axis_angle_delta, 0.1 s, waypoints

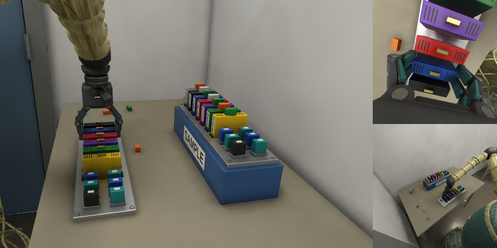R 521 -66 61, 0 0 -100, -100 -3 0, 90. Base. Camera 543 -950 435, 24 90 -37, 97 -24 5

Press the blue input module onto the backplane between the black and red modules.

position: -0.1 0.0 -0.1; rotation: 0.18 0.98 -0.04 0.3; gripper: 10.4
base: 0.0 0.0 0.0
